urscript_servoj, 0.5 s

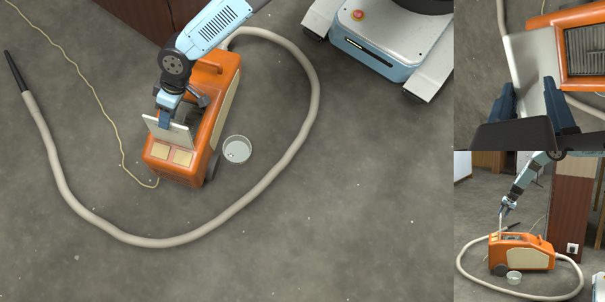R joints 11 92 -25 53 78 27 -1, 1002 -302 437, 44 0 -90, -86 -30 -42, 34. Camera 1214 99 1502, -21 -20 -96, -60 80 -3
servoj([0.1932, 1.6008, -0.4296, 0.9250, 1.3602, 0.4747, -0.0213])
rq_move(162)

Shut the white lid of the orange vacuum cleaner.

servoj([0.4261, 1.5469, -0.1307, 1.1517, 1.8040, 0.4670, -0.8224])
